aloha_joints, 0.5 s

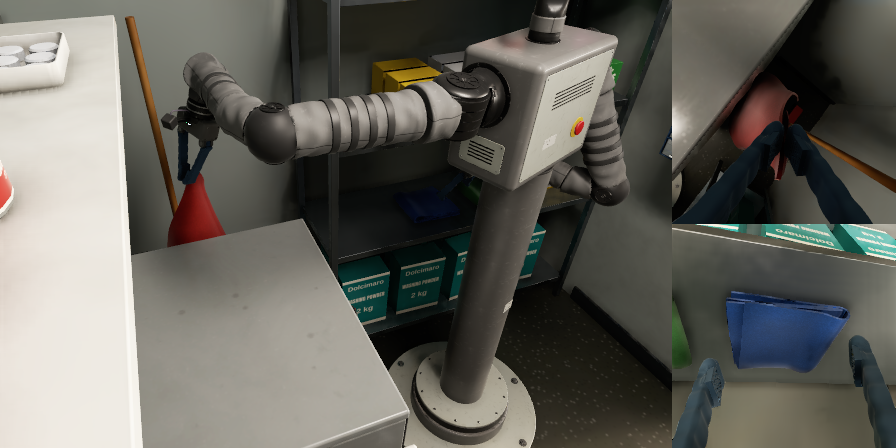R joints -32 8 -5 131 24 -84 34, 325 -241 142, 48 0 -88, 0 100 0, 124. L joints 99 78 -100 92 -142 106 82, 505 619 439, 11 32 -94, 97 16 17, 2. Camera -480 994 1037, 61 -52 -60, -65 -76 0
[1.729, 1.355, -1.739, 1.614, -2.474, 1.858, 1.431, 0.02, -0.552, 0.144, -0.082, 2.290, 0.421, -1.461, 0.587, 1.00]

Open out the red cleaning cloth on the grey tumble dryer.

[1.729, 1.356, -1.739, 1.615, -2.474, 1.858, 1.433, 0.00, -0.552, 0.144, -0.082, 2.290, 0.421, -1.461, 0.587, 1.00]
